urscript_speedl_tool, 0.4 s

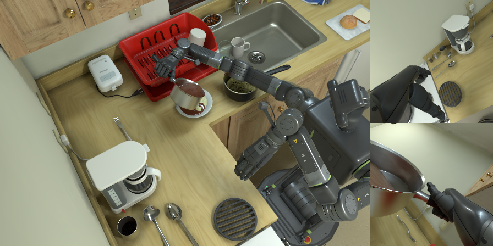R -191 1311 1045, -56 54 -63, -12 -80 -59, 0, tips 64 95 80, 22 30 65, 5 34 68, -11 35 64, -28 39 63. L 165 1110 520, 0 100 0, 86 0 50, 96, tips 15 12 123, 21 -106 124, 4 -106 125, -13 -107 122, -28 -104 102. Camera 1485, -5 85 53, 100 6 0

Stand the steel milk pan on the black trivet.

speedl(in_tool([0.000, 0.000, 0.000, 0.00, 0.00, 0.00]), a=5) # right
rq_move(255) # right
set_thumb([0.000, 0.000, 0.000]) # right
set_index([0.000, 0.000, 0.000]) # right
set_middle([0.000, 0.000, 0.000]) # right
set_ring([0.000, 0.000, 0.000]) # right
set_little([0.000, 0.000, 0.000]) # right
speedl(in_tool([0.000, 0.000, 0.000, 0.00, 0.00, 0.00]), a=5) # left
rq_move(0) # left
set_thumb([0.000, 0.000, 0.000]) # left
set_index([0.000, 0.000, 0.000]) # left
set_middle([0.000, 0.000, 0.000]) # left
set_ring([0.000, 0.000, 0.000]) # left
set_little([0.000, 0.000, 0.000]) # left
